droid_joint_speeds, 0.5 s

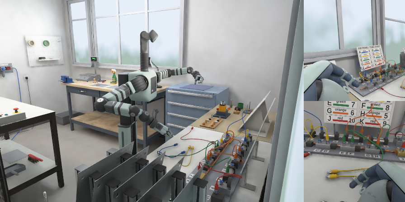R joints 118 131 49 131 33 13 -54, 350 -364 93, 36 57 -73, 83 -56 -3, 16, tips 12 19 105, 13 60 105, 5 36 62, -8 34 56. L joints 88 87 101 90 40 -64 -69, 436 333 315, -20 -81 -56, -81 46 -37, 16, tips 13 -19 104, 13 -60 106, 5 -36 62, -8 -34 55. Torso joints 789. Base. Camera 632 -1577 632, -30 92 -25, 95 31 -1

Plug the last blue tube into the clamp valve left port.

[0.00, 0.00, 0.00, 0.03, 0.00, 0.03, 0.01, 0.80, 0.000, 0.000, 0.000, 0.000, 0.000, 0.000, 0.000, 0.000, 0.000, 0.000, 0.000, 0.000, 0.00, 0.00, -0.01, -0.03, 0.02, -0.03, -0.03, 0.80, 0.000, 0.000, 0.000, 0.000, 0.000, 0.000, 0.000, 0.000, 0.000, 0.000, 0.000, 0.000, 0.000, -0.001, 0.002, 0.000]
